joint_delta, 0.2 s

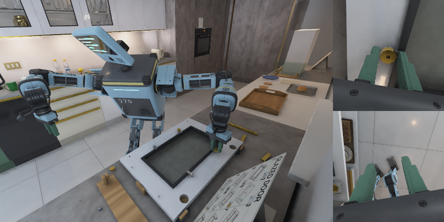R joints 148 57 -115 111 -76 84 -115, 473 -301 163, 0 0 -100, -26 -97 0, 40. L joints 78 99 -60 110 -88 79 155, 361 549 67, 0 0 -100, -61 -79 0, 28. Torso joints 379. Base. Camera 978 446 610, -86 -21 -47, -21 98 -5

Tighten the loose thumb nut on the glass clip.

L500502500503499499502497 B500500500
